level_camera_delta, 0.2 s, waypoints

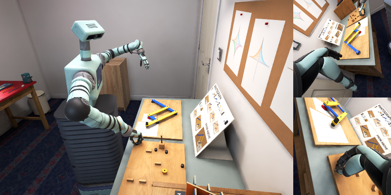R -94 708 775, 0 100 0, 91 0 42, 9, tips 13 28 104, 18 49 105, 3 50 105. L -46 461 1475, 0 100 0, -57 0 82, 81, tips 13 10 103, 18 -89 104, 3 -90 105. Base. Camera 734, -2 46 89, 100 5 0

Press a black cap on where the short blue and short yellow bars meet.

R501487502500499500491t500506498i500496499m500498499 B500500500
